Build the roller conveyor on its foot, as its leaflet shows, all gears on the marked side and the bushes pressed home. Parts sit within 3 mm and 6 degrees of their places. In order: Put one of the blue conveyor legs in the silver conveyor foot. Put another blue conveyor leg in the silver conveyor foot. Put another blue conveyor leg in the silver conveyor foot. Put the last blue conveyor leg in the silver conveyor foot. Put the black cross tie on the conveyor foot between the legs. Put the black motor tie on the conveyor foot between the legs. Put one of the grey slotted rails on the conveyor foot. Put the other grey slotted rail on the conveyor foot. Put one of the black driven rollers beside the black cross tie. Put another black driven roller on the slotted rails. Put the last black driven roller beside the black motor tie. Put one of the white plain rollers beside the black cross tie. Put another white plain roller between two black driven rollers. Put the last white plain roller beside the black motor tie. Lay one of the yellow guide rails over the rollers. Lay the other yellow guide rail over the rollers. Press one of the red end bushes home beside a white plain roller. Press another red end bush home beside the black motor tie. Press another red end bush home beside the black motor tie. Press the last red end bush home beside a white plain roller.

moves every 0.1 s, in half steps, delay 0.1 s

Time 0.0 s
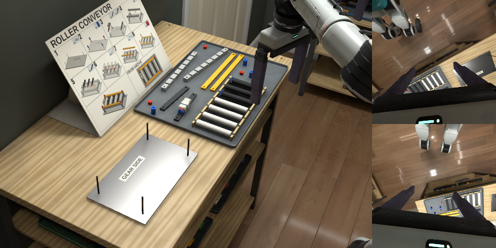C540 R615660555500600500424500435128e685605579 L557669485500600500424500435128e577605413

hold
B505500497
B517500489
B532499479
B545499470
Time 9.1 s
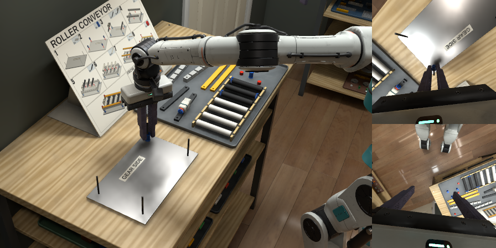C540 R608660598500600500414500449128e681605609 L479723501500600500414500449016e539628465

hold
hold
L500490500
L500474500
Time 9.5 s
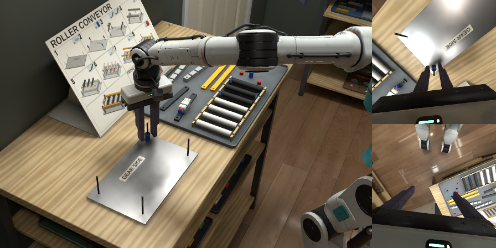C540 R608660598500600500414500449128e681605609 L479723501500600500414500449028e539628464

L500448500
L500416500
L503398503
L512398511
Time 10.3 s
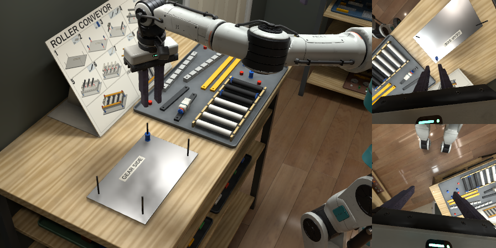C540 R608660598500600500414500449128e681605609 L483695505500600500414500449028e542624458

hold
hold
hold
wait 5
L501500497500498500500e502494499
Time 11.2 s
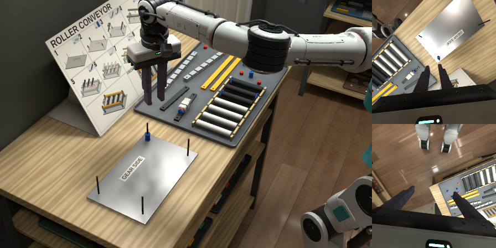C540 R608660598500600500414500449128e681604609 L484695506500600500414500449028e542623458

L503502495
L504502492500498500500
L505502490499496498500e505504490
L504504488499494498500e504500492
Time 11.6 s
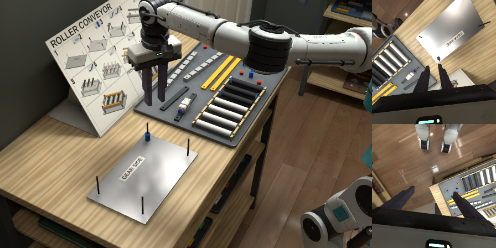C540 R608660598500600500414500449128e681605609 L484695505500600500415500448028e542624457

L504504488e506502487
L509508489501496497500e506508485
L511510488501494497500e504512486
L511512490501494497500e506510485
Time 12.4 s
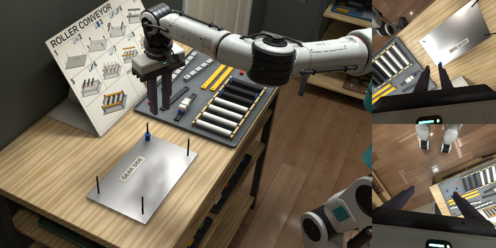C540 R608660598500600500414500449128e681605609 L488699501503600502419504441028e544627452

L521518506503496495500e503518491
L523518511e501524491
L522518516501498496500e501524496
L523516520501500496500e494522502
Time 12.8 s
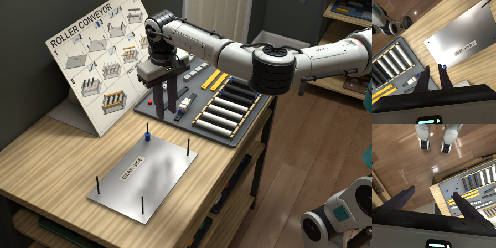C540 R608660598500600500414500449128e681605609 L493703502506600503421507439028e545632450

L525516523503500495500e496520501
L523512530503502497500e494518506
L523512532501502497500e493518511
L522508535499504498500
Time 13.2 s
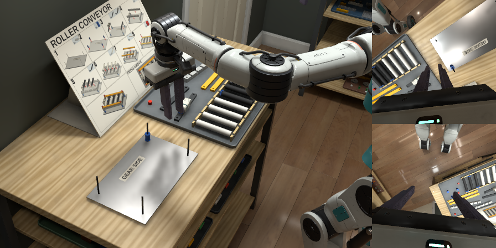C540 R608660598500600500414500449128e681605609 L498706507509599504422510439028e544636451

L520504535
L520500535500504500500e493510511
Re500496500 L520498535500506500500e494502513
L516496535501506502500e492502513
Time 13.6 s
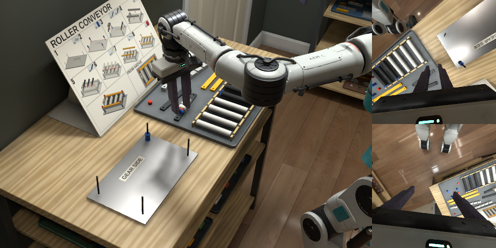C540 R608660598500600500414500449128e681604609 L503707515510599504420510441028e542640453

Re499500498 L515492539501506504500e491502518
L513490533499506503500e492500515
Re499498498 L511488528499504503500e492496515
L510490524497504505500e494496513
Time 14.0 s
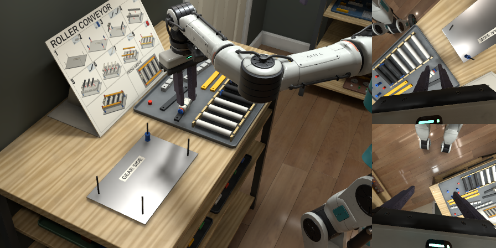C540 R608660598500600500414500449128e681604609 L506706522508600503417509445028e541640457

L508486523500504506500e495496510
Re499498498 L507488521499504504500e496492512
L504488518497504505500e496492512
Re499508503 L503486516e495494510
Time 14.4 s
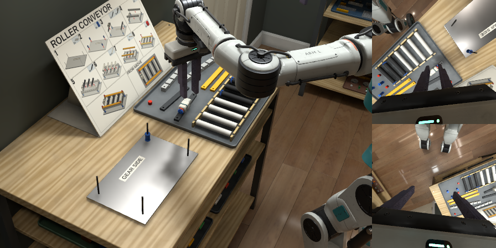C540 R608660598500600500414500449128e681604609 L508703528504600502415504447028e539638461

L504490511499502503500e498494507
L501492510499502504500e498496507
L502494506e500496506
L501494504499502503500e499496504
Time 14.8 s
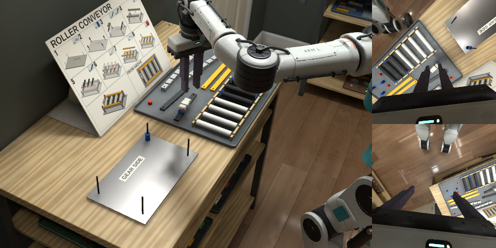C540 R608660598500600500414500449128e681605609 L508701530501600500414501448028e539637462

Le499498504
L501498502
hold
hold
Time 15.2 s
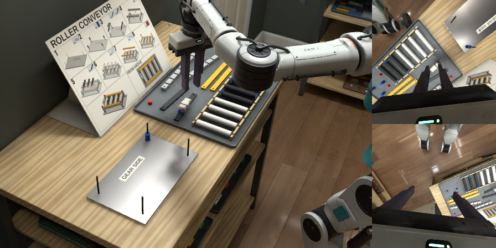C540 R608660598500600500414500449128e681605609 L508700531500600500414500449028e539637462

hold
L510502511
L526506527
L551512552
L571516573
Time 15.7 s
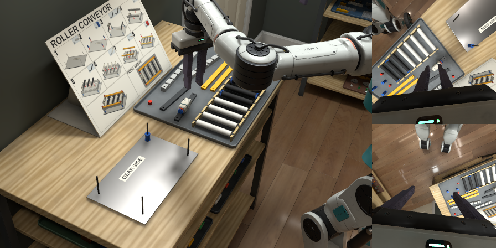C540 R608660598500600500414500449128e681605609 L511701534500600500414500449028e538637464

Re500502500 L583518584e487492561
L588520591e487490574
L590520592e490496584
L592522591e495502590
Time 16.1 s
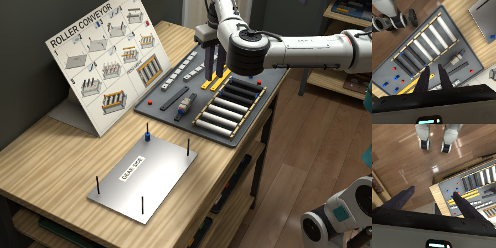C540 R608660598500600500414500449128e681605609 L528704552499600500414499449028e535636477

L590522592e502500599
L588524593
L584530586
L576534576
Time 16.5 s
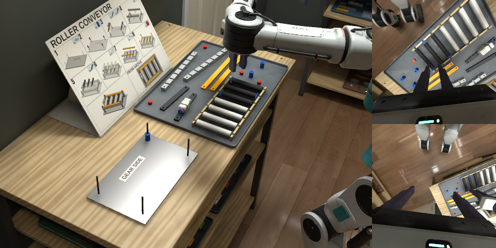C540 R608660598500600500414500449128e681605609 L548710572500600499414499449028e535636499

L552528554
L530522532
L513512515
hold
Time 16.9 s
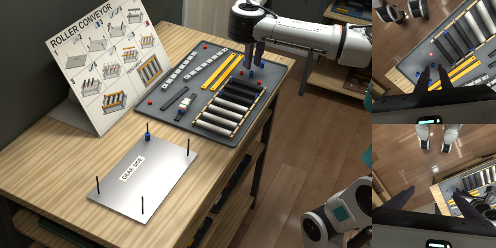C540 R608660598500600500414500449128e681605609 L561716585500600499414500449028e539639514

hold
hold
hold
hold
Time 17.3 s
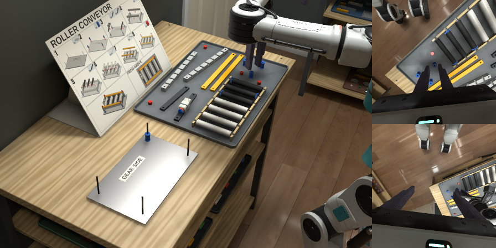C540 R608660598500600500414500449128e681605609 L561716585500600500414500449028e539640514

hold
L499508498
L497518497
L497534497
L497542499
L500536500
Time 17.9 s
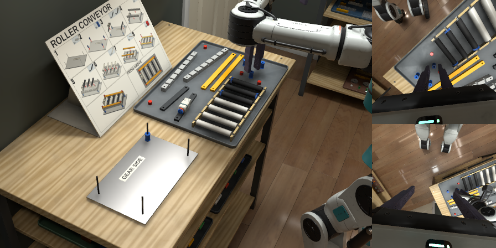C540 R608660598500600500414500449128e681605609 L561720585500600500414500449028e539641514

L500524500e501502504
L500512500
hold
hold
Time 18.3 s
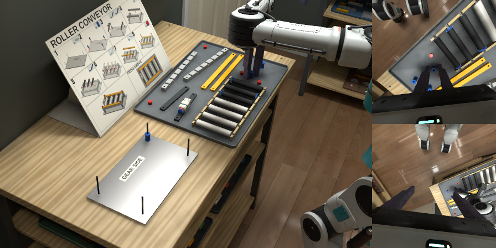C540 R608660598500600500414500449128e681605609 L560726585500600500414500449028e539643514

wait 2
L499500498500500500472
hold
L500500500
hold
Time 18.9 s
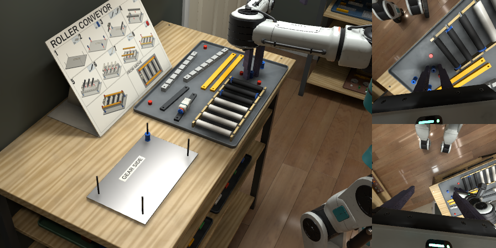C540 R608660598500600500414500449128e681605609 L560726585500600500414500449028e539643514

hold
hold
hold
hold
L500494500
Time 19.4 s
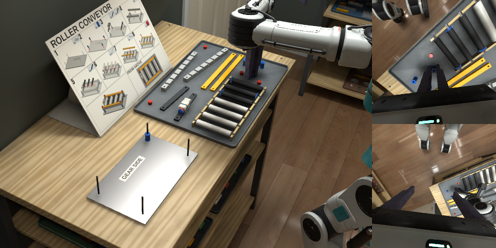C540 R608660598500600500414500449128e681605609 L560726585500600500414500449015e539643514

L500484500
L500466500
L499448498
L486438477
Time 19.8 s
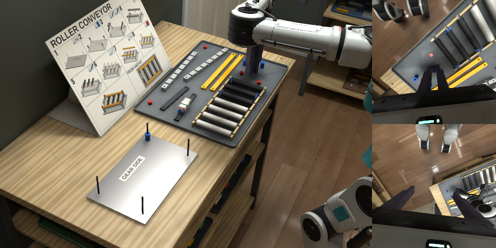C540 R608660598500600500414500449128e681605609 L560721585500600500414500449015e539641514

L468440441
L450454414
L442476397
L440492391e491496387
